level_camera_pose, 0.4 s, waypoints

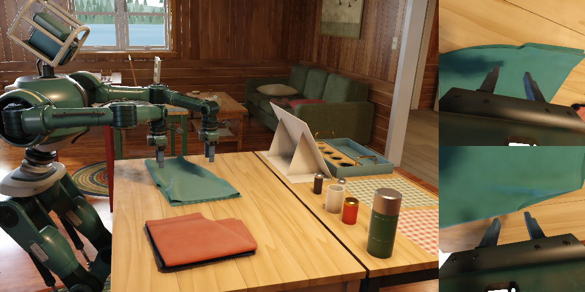R -233 577 1524, 1 100 0, 32 0 -95, 50. L -33 576 1595, 0 100 0, 32 0 -95, 50. Base. Camera 1462, 0 31 95, 100 -1 0
R442644631501600500532500405050 L492644649500600500532500405050 B500500500

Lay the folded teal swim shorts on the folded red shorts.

R445663632500600500531500405050 L494663649500600500531500405050
